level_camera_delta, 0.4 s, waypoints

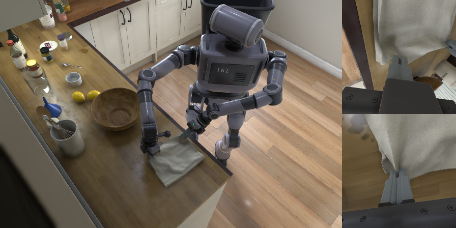R -71 1142 652, -2 100 -1, 60 0 -80, 4. L 96 1139 767, -62 76 -17, -62 -62 -48, 3. Camera 1193, 2 78 62, 100 -2 0

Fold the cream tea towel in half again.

R519453478492499502496 L516451481494499501501
